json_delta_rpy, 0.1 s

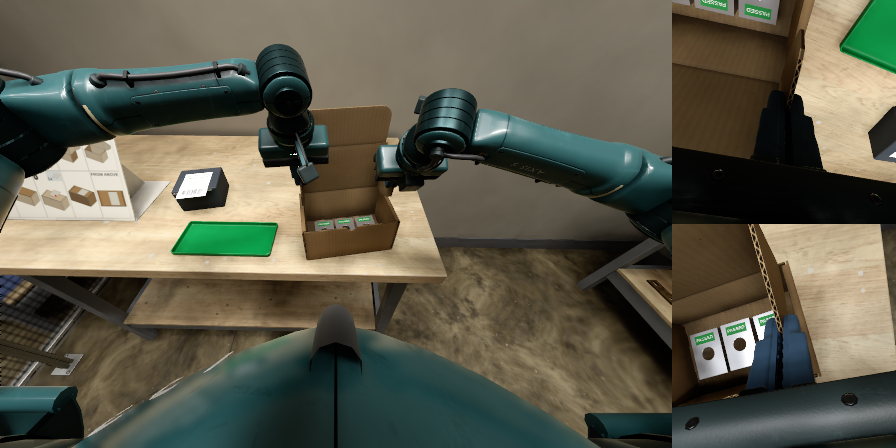R 500 -119 182, 57 5 -82, 7 -100 -2, 2. L 500 74 190, 35 5 -93, -12 99 0, 2. Base. Head 0 47. Camera 109 0 468, 68 0 -73, 0 -100 0

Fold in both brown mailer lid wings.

{"right": {"position": {"x": -3.9, "y": 0.4, "z": -6.5}, "rotation": {"roll": 0.5, "pitch": -3.7, "yaw": -1.0}, "grip": 0.00}, "left": {"position": {"x": -5.5, "y": -1.3, "z": -4.8}, "rotation": {"roll": 0.3, "pitch": -3.8, "yaw": 0.7}, "grip": 0.00}}
